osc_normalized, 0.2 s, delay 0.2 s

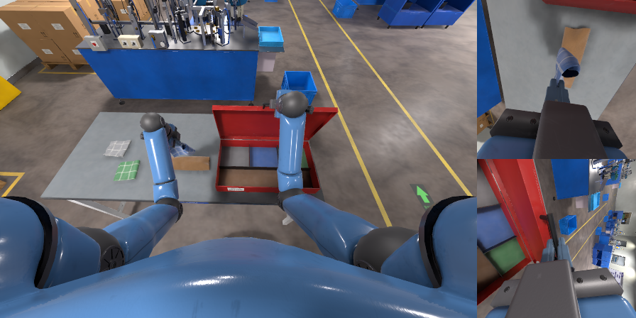R 652 -164 1223, 78 -2 -62, 62 -2 78, 10. L 583 304 1045, 33 -2 -95, -94 3 -33, 3. Base. Head 0 58. Camera 98 1 1671, 53 0 -85, 0 -100 0

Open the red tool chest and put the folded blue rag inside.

[0.138, 0.003, 0.021, -0.001, -0.006, -0.001, 0.86, 0.000, 0.000, 0.000, 0.000, 0.000, 0.000, 1.00, 0.000, 0.000, 0.000, 0.000, 0.000]
